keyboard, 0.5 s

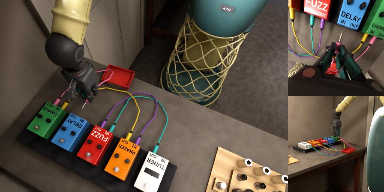R -185 573 302, 0 100 0, -91 0 42, 13. Camera 1575, 1 89 45, 100 -1 0

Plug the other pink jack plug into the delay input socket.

> a2 f53 s11 x13
